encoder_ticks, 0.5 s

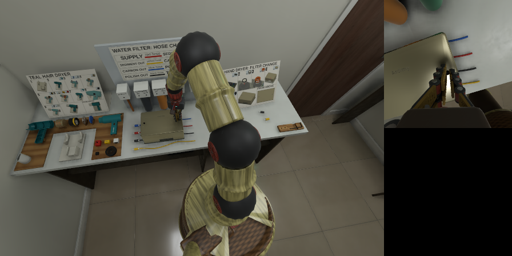R joints 9 23 35 90 0 32 31, 588 -82 128, 0 0 -100, -64 -77 0, 6. Torso joints 418. Head -32 59. Camera 40 156 993, 43 -27 -86, -52 -85 0
2145,2315,2441,3071,2047,2408,2401,6,418,1689,2718

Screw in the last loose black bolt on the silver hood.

2143,2310,2443,3072,2047,2410,3128,0,418,1689,2718
